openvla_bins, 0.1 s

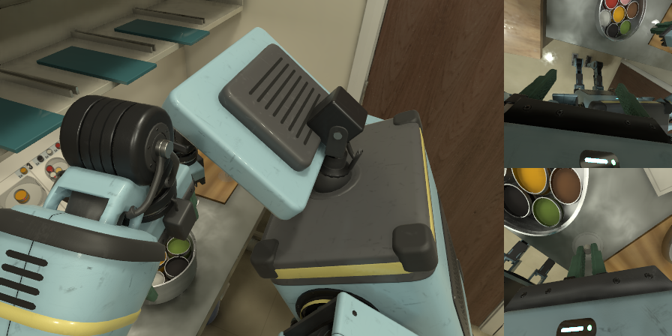R -163 73 875, -3 78 63, -61 -51 60, 13. L -108 108 459, 2 64 77, 33 -73 60, 110. Base. Camera 1582, 4 -78 -63

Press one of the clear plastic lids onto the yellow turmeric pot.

120 138 116 128 128 128 14 128 128 128 128 128 128 255 128 128 128
